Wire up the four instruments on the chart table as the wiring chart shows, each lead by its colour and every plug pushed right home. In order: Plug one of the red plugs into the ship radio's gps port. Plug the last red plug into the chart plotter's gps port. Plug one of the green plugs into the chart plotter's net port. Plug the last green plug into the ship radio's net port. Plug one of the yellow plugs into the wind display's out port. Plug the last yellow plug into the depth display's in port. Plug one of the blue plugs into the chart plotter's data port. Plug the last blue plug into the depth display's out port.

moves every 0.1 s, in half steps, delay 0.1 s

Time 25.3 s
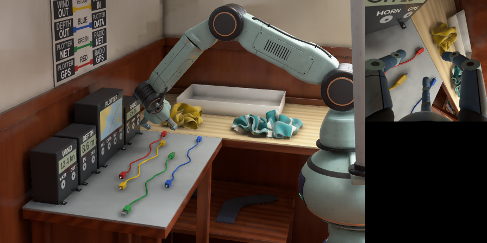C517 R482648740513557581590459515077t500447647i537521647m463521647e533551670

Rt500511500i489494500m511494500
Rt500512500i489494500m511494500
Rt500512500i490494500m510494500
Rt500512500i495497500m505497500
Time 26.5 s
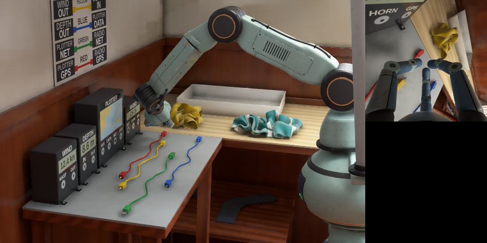C517 R482650744513557581590459515005t500485643i507504641m493504641e533553672

R505544549i512507506m488507506
R505542541
R503536528499498501500
R502530521
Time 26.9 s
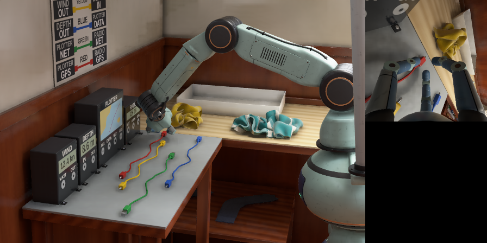C517 R483659754512557581590459516028t500477647i519511647m481511647e532561678

R502520513
R500512506t500506500i495497500m505497500
R500508503t500504500i498499499m502499499
Rt500505498i492495497m508496497
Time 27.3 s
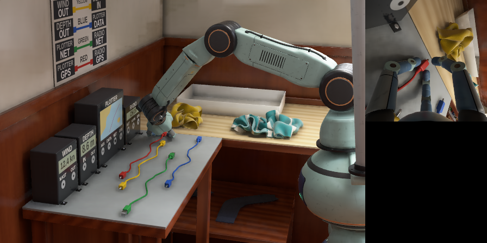C517 R483663757511558581590459516024t500481646i517510647m483510647e531565680

R500506500t500509496i486492493m513492493
Rt500511495i484490492m516490492
R500504500t500508496i490494494m511492494
Rt500509496i494496496m510490493
